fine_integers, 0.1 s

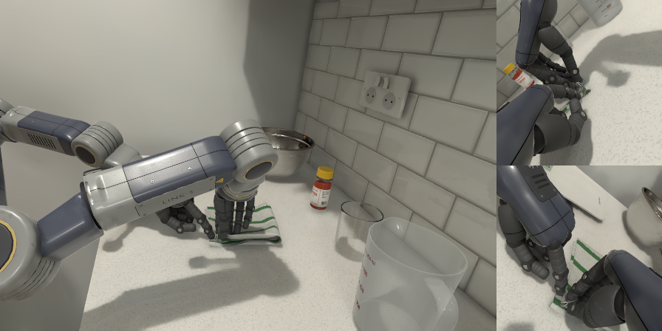R 359 -522 27, 1 1 -100, 83 56 1, 0, tips 14 37 125, 23 50 126, 4 48 126, -13 47 122, -28 49 109. L 336 -440 -5, 12 -23 -97, -45 85 -26, 0, tips 33 -78 95, 29 -110 122, 5 -40 64, -10 -37 59, -22 -37 55. Camera -99 -787 371, 84 41 -36, 48 -87 11
35900,-52220,2687,14720,27702,210,0,1445,3683,12541,2257,5001,12559,398,4759,12580,-1264,4748,12204,-2791,4900,10876,33566,-44009,-534,-7403,29634,-3871,0,3254,-7772,9453,2871,-10964,12188,510,-4006,6384,-1013,-3713,5883,-2181,-3706,5503

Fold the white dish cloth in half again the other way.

35817,-52406,2547,14722,27710,206,0,1675,5642,11798,2013,3871,12082,454,4226,12298,-1264,4741,12204,-2776,4887,10871,33558,-43926,-963,-7403,29659,-3619,0,3245,-7768,9449,2779,-10505,12285,511,-4009,6375,-1026,-3719,5879,-2150,-3708,5488
